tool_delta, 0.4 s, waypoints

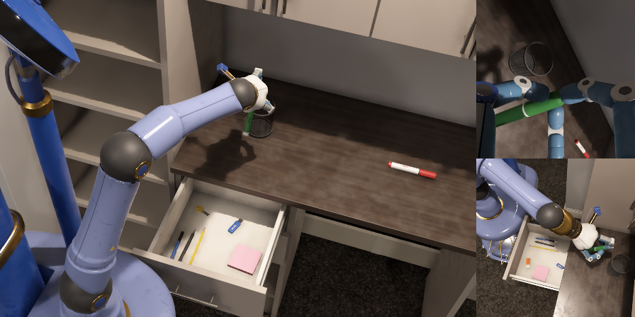R 93 1076 1167, 21 65 73, 92 -38 7, 15, tips 0 -16 132, 12 7 131, -14 8 132. Camera 2072, 3 75 66, 100 -4 0

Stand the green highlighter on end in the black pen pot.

R566537591481533499486t500505497i497499498m507493494
